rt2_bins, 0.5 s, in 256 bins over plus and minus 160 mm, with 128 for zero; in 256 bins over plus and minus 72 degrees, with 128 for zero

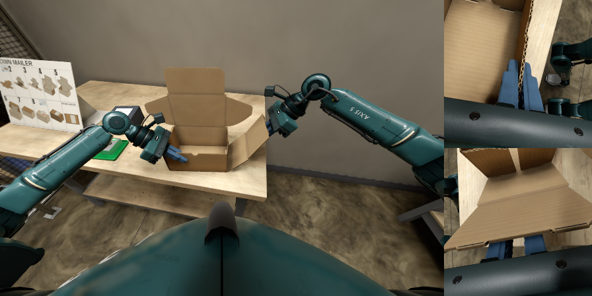R 479 -127 124, 1 54 -84, 100 -4 -2, 13. L 427 130 78, -3 -73 -68, -100 3 0, 3. Base. Head 0 47. Camera 109 0 469, 68 0 -73, 0 -100 0

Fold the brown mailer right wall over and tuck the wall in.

0 130 200 150 110 129 128 224 128 127 127 128 128 128 255 128 128 128 128 128
